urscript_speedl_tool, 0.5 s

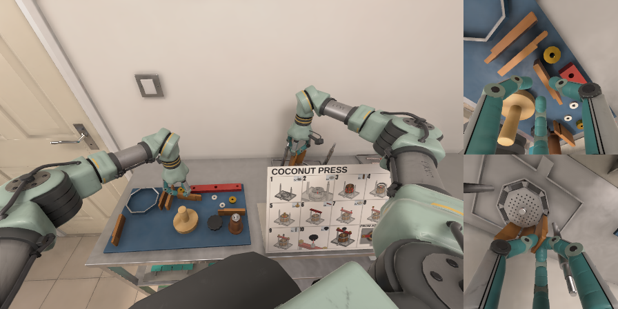R 273 485 559, 5 100 0, -100 5 3, 3, tips 0 -13 147, 4 5 146, -8 5 144. L -201 557 410, 1 100 -1, 15 1 99, 29, tips 0 23 147, 20 -11 147, -20 -11 146. Base. Head -24 41. Camera 633, 0 67 75, 100 0 0

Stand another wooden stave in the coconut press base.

speedl(in_tool([0.002, 0.002, 0.011, 0.00, -0.03, -0.02]), a=5) # right
rq_move(255) # right
set_thumb([0.000, 0.000, 0.000]) # right
set_index([0.000, 0.000, 0.000]) # right
set_middle([0.000, 0.000, 0.000]) # right
speedl(in_tool([0.001, 0.002, 0.014, -0.01, 0.02, 0.00]), a=5) # left
rq_move(203) # left
set_thumb([0.000, 0.000, 0.000]) # left
set_index([0.000, 0.000, 0.000]) # left
set_middle([0.000, 0.000, 0.000]) # left
set_base([0.000, 0.000, 0.000])
set_head([0.00, 0.00])
